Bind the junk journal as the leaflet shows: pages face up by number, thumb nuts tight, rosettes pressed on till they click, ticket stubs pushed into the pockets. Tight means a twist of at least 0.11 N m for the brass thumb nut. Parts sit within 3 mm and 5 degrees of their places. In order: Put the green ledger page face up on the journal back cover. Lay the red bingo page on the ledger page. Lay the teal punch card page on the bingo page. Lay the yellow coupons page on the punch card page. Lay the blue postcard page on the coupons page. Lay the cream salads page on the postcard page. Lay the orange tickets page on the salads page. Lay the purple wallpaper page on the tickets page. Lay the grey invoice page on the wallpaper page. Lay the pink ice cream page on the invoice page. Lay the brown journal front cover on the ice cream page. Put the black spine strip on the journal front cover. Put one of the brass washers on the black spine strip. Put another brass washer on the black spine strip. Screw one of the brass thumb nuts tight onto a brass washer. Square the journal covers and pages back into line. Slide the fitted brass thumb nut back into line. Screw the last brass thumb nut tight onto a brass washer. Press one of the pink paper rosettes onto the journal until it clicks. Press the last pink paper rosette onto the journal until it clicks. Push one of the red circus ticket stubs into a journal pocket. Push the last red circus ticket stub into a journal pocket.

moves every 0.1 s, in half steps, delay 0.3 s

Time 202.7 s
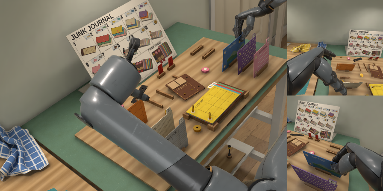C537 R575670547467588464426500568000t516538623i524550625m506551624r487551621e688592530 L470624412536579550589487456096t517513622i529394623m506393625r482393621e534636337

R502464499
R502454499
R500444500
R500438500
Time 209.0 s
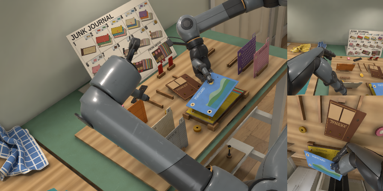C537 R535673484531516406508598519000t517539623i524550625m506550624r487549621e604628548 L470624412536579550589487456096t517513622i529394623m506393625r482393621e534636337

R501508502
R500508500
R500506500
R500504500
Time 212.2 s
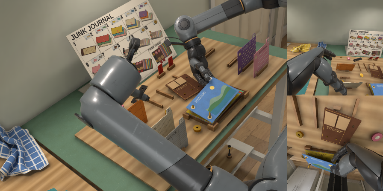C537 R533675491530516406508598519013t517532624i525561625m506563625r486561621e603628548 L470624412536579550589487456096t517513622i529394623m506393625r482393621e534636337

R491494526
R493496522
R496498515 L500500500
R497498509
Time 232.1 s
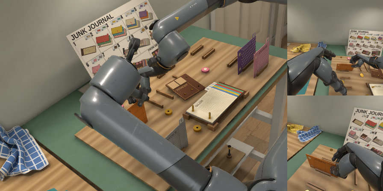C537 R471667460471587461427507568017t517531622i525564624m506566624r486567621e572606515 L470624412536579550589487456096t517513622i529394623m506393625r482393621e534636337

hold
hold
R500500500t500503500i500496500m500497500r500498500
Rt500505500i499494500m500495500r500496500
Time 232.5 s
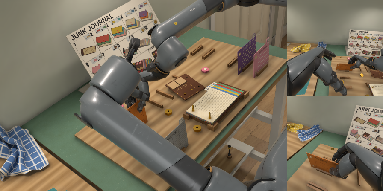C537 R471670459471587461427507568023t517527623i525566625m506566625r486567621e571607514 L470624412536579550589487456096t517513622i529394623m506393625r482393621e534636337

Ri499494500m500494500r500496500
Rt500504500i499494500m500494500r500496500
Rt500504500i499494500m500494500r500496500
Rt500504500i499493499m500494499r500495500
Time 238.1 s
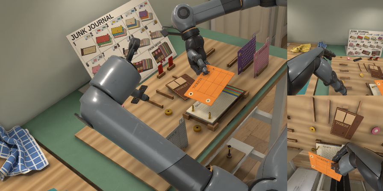C537 R532665482530519407507597522000t517540622i524552624m506551624r487549621e601628547 L470624412536579550589487456096t517513622i529394623m506393625r482393621e534636337

R500510500
R500506500
hold
hold
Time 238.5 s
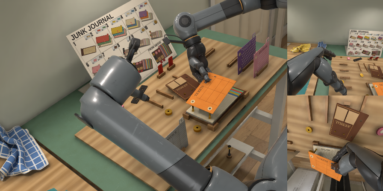C537 R532670481530519407506597522000t517540622i524552624m506551624r487549621e601629547 L470624412536579550589487456096t517513622i529394623m506393625r482393621e534636337

hold
R500502500
R500504500499500503500
R501508502
R501510502
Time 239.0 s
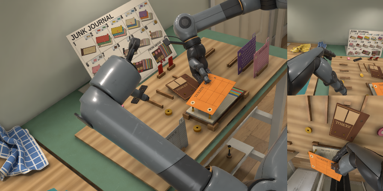C537 R532671481530519407506597522000t517540622i524552624m506551624r487549621e601629547 L470624412536579550589487456096t517513622i529394623m506393625r482393621e534636337

R499508503
R498506501501500502500
Ri498475486m500493497
hold
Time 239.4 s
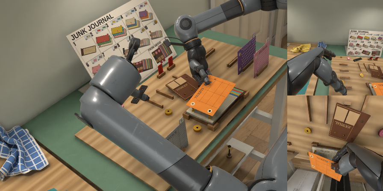C537 R532673481530519407505598521000t517540622i524552624m506551624r487549621e602630547 L470624412536579550589487456096t517513622i529394623m506393625r482393621e534636337

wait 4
R502500499
R502502499
R500504500
R500506500
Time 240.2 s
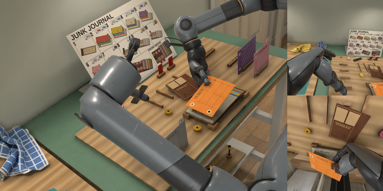C537 R532673481530520407505597522000t517540622i524552624m506551624r487549621e602630547 L470624412536579550589487456096t517513622i529394623m506393625r482393621e534636337

R502506499500498500500
R502506499502498499500
R500504500503500498500
R499504498
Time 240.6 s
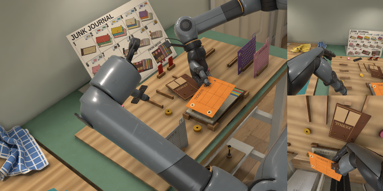C537 R532674481530520407504597522000t517540622i524552624m506551624r487549621e602631546 L470624412536579550589487456096t517513622i529394623m506393625r482393621e534636337

R499502498502500499500
hold
hold
hold
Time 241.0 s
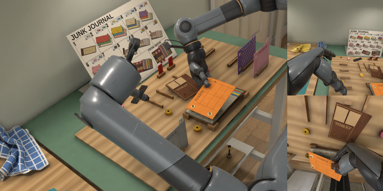C537 R532675481531521407505597524000t517540622i524552624m506551624r487549621e601631546 L470624412536579550589487456096t517513622i529394623m506393625r482393621e534636337

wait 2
Rt503518493i499486494m500496498r500497498
R500498500t500499500i500499500m500499500r500499500
Ri500501500m500501500r500501500
Rt500499500i500502500m500502500r500502500
Rt500500499i500502500m500503500r500503500
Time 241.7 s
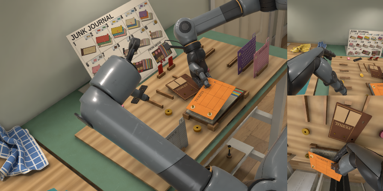C537 R532675481531521407506597524000t517538623i524552625m506551624r487549620e601630546 L470624412536579550589487456096t517513622i529394623m506393625r482393621e534636337

Rt500499500i500502500m500503500r500503500
Rt500499499i500502499
Rt500499500
R501498502t500498500i500504500m500504500r499506500
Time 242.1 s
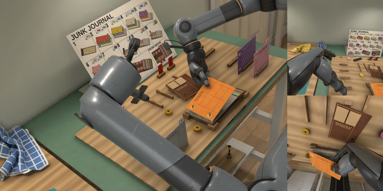C537 R532675481531521407506597524001t517537623i524555625m506554624r487552621e601630546 L470624412536579550589487456096t517513622i529394623m506393625r482393621e534636337

Rt500498501m500505500r499507500
R497496507i500504500r499507500
R496494515i500502500
R495492521t500499500
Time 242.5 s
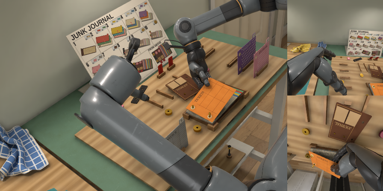C537 R532675481531521407506597524006t517535623i525558625m506558624r487557620e601630546 L470624412536579550589487456096t517513622i529394623m506393625r482393621e534636337

R493494525m500501500
R491494526
R491494526
R491492526
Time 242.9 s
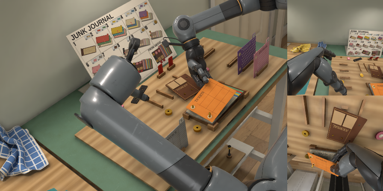C537 R531673485531521407506597524010t517534623i525560625m506560624r486561621e601630546 L470624412536579550589487456096t517513622i529394623m506393625r482393621e534636337

R489492527
R491494526
R491494523
R494494519
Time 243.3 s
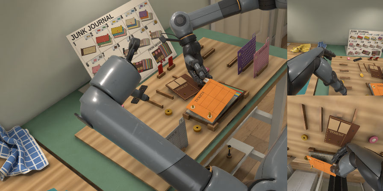C537 R529672491531521407506597524011t517533623i525560625m506561624r486561621e600629546 L470624412536579550589487456096t517513622i529394623m506393625r482393621e534636337

R496496512
R499500506
hold
R501500502
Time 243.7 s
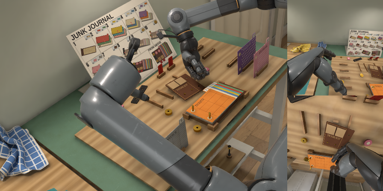C537 R527671495531521407506597524011t517533623i525560625m506561624r486561621e599628546 L470624412536579550589487456096t517513622i529394623m506393625r482393621e534636337

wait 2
R498500501 L498500501
R495500503 L495500503 B498500500
R491500504 L492500506 B495500500
R488500508 L488498508 B492500500
R485498510 L484498509 B489500500
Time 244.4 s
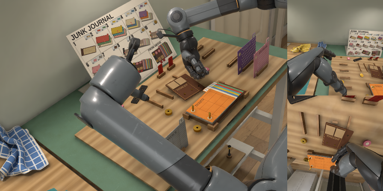C537 R527671496531521407506597524011t517533623i525560625m506561624r486561621e599628545 L470624412536579550589487456096t517513622i529394623m506393625r482393621e534636337

R479498512 L481498511 B488500500
R477498513 L479500515 B487500500
R476500514 L475500517 B486500500
R475502517 L474500515 B485500500
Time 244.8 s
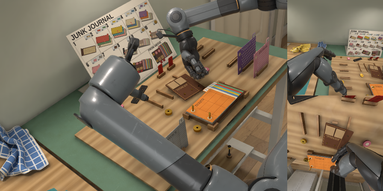C537 R527671496531521407506597524011t517533623i525560625m506561624r486561621e599628541 L470624412536579550589487455096t517513622i529394623m506393625r482393621e535635337

R476500514 L476498514 B485500500
R477498513 L479500515 B485500499
R477500513 L479500515 B486500499
R482500512 L482500512 B488500500
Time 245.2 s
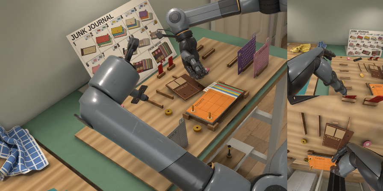C537 R527671496531521407506597524011t517533623i525560625m506561624r486561621e599628533 L470624412536579550589487456096t517513622i529394623m506393625r482393621e536633337

R484500511 L484500511 B491500500
R487500509 L487500509 B493500500
R491502504 L492500506 B495500500
L497500502
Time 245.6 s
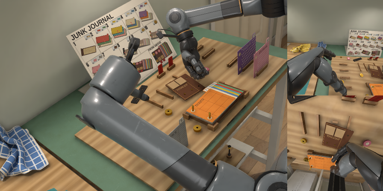C537 R527671496531521407506597524011t517533623i525560625m506561624r486561621e599628526 L470624412536579550589487455096t517513622i529394623m506393625r482393621e538632338

hold
hold
hold
hold
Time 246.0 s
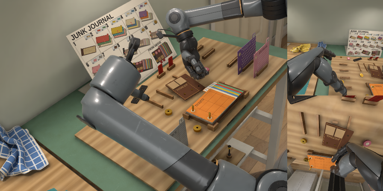C537 R527671495531521407506597524011t517533623i525560625m506561624r486561621e599628524 L470624412536579550589487456096t517513622i529394623m506393625r482393621e538631338

hold
R500494500501500502500
R500486500502500503500t500498500i500502500m500502500r500502500
R498472501505498507500
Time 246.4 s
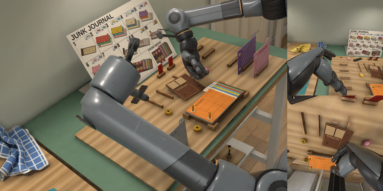C537 R527671496531521407506597524011t517533623i525560625m506561624r486561621e599628524 L470624412536579550589487456096t517513622i529394623m506393625r482393621e538631338

R499460503508498512500t500497500i500503500m500503500r500503500
R503448505511498516500
R507442507512498518500t500497500i500503500m500503500r500503500
R515446514516496520500
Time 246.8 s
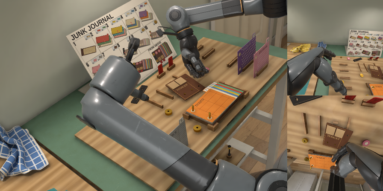C537 R527667496531525408502596526014t517532623i525562625m506562624r486562621e601624526 L470624412536579550589487456096t517513622i529394623m506393625r482393621e538631338

R526456521519496524500t500497500i500503500m500502500r500503500
R542472529518496526500
R553484539518496526500m500502500
R559490544519496528500
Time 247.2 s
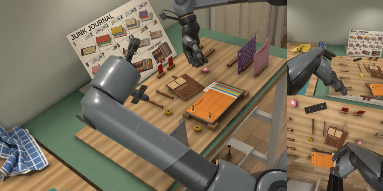C537 R529656498528539412487592537020t517529623i525565625m506565624r486565621e610616534 L470624412536579550589487456096t517513622i529394623m506393625r482393621e538631338

R564494544521496527500t500499500i500501500r500501500
R565496542521496527500
R565496542519494528500t500498500i500501500m500501500r500501500
R564496544519494528500i500501500
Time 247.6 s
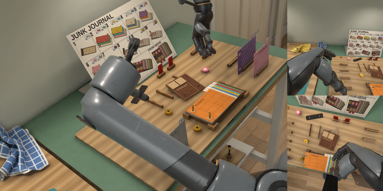C537 R540653507520557420468581549023t517527623i525567625m506567624r486567621e630612544 L470624412536579550589487456096t517513622i529394623m506393625r482393621e538631338

R564498544521496527500i500501500m500501500r500501500
R564498544521496527500
R564496544519494528500t500499500i500501500m500501500r500501500
R565496545519494528500
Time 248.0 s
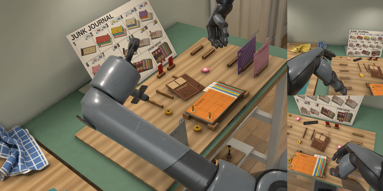C537 R554653517509572431450563559026t517526623i525568625m506568624r486568621e654608547 L470624412536579550589487456096t517513622i529394623m506393625r482393621e538631338

R567498544521496527500t500498500i500501500m500501500r500501500
R565498542521496527500i500501500
R564498544519496528500i500501500m500501500r500501500
R560504541518496526500
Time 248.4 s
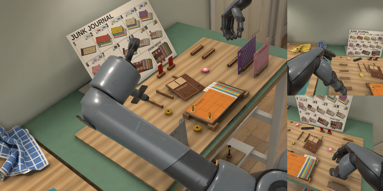C537 R569653528492583445435538566028t517525623i526569625m506569624r485569621e678600541 L470624412536579550589487456096t517513622i529394623m506393625r482393621e538631338

R555512538516496523500e565464436
R544518528512498518500
R531522520509500513500t500501500i500499500m500499500r500499500
R516532509506500508500t500504500i500498500
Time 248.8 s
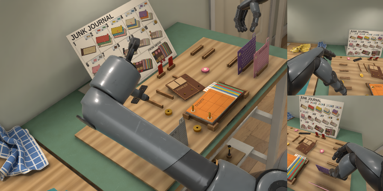C537 R580654536479587456429517568030t517524623i526570625m506570624r485570621e696590526 L470624412536579550589487456096t517513622i529394623m506393625r482393621e538631338

R504536499t500501500m500498500r500498500
R495536493t500504500i500497500
R492534491500500500500t501511498i499494499m500497499
R492532488t500501500i500499500m500499500r500499500
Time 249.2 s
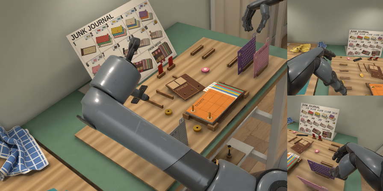C537 R585659540471587461427506568027t517525623i525569625m506569624r485569621e699589523 L470624412536579550589487456096t517513622i529394623m506393625r482393621e538631338

R493528486t500504499i500497499m500498500r500499500
R492522488t500495502i500502501m500500501
R494516492
R497512495t500496501
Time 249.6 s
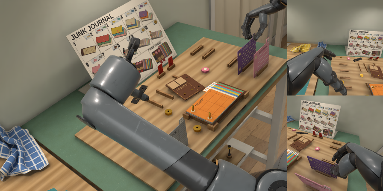C537 R584666538471587461427506568018t517531622i525565624m506567624r486568621e696590526 L470624412536579550589487456096t517513622i529394623m506393625r482393621e538631338

R498506497
R500502500
hold
Rt500503500i500496500m500497500r500498500
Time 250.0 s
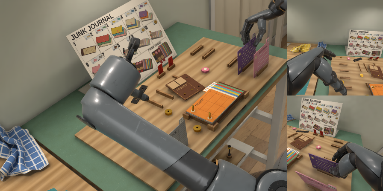C537 R583670536471587461427506568023t517527624i525566625m506567625r486567621e695591528 L470624412536579550589487456096t517513622i529394623m506393625r482393621e538631338

Rt500506500i499493500m500495500r500496500
Rm500494500r500496500
Rt500505500i499493500m500494500r500496500
Rt500504500i499493500m500494500r500496500
Rt500504500i499493500m500494500r500496500
